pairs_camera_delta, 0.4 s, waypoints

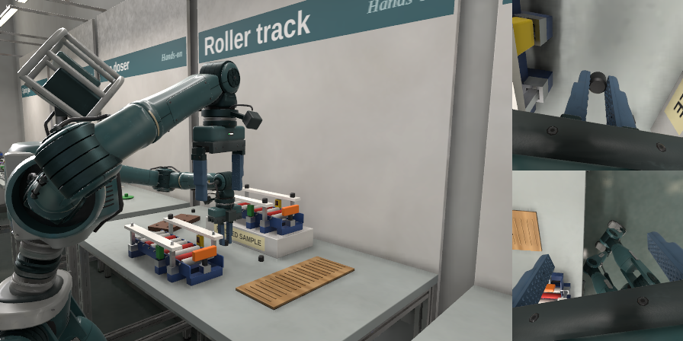R -69 36 715, -1 99 13, -48 11 -87, 110. L -105 242 1273, 0 99 13, 77 -8 63, 19. Base. Camera 468, 1 -99 -13

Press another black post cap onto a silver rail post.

R: position x=+0 y=+0 z=+0 | L: position x=-12 y=-83 z=-43 rotation rx=+0.0 ry=+0.0 rz=+0.3 grip=-19
